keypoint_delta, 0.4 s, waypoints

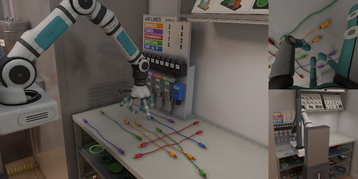R 27 512 1150, -1 100 -2, 78 2 62, 30, tips 0 -24 133, 112 -37 129, 13 18 133, -13 18 133, -112 -37 129. Base. Camera 594, 0 32 95, 100 0 0

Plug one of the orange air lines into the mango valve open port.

R498509509506501508501499499t500502500i501500500m500500499r500500499l499500500 B500500500
